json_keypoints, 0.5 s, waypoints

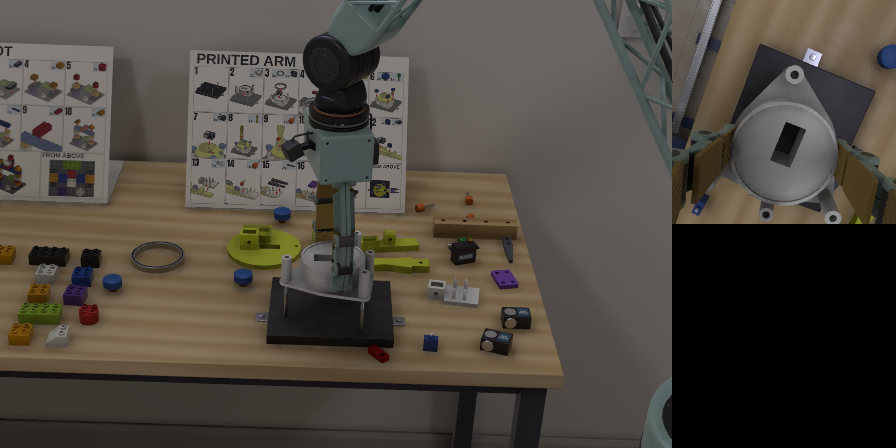R 569 -361 914, 0 0 -100, 25 -97 0, 101. Base. Camera 579 1164 1813, -1 -88 -48, -100 -1 4
{"arm": {"points": [568.3, -360.8, 1033.6, 553.7, -302.6, 913.5, 583.5, -419.5, 913.8]}, "base": [0.0, 0.0, 0.000]}

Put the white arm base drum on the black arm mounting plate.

{"arm": {"points": [568.6, -360.7, 1022.3, 554.9, -308.5, 902.2, 582.2, -413.1, 902.3]}}
